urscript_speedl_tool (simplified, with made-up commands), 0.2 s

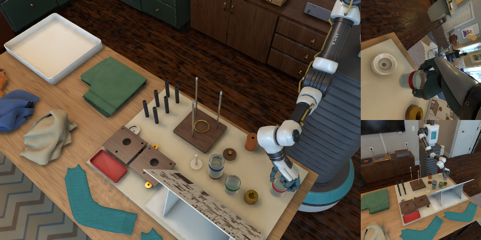R 348 1120 465, -16 95 -28, 87 0 -48, 50, tips 15 13 124, 24 78 126, 6 78 125, -10 40 62, -21 40 56. Base. Camera 1199, -3 83 56, 100 3 0

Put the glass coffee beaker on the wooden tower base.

speedl(in_tool([-0.004, -0.006, -0.015, 0.00, 0.00, 0.00]), a=5)
rq_move(160)
set_thumb([0.000, 0.000, 0.000])
set_index([0.000, 0.000, 0.000])
set_middle([0.000, -0.005, 0.001])
set_ring([0.000, 0.000, -0.006])
set_little([-0.001, 0.000, -0.007])
set_base([0.000, 0.000, 0.00])
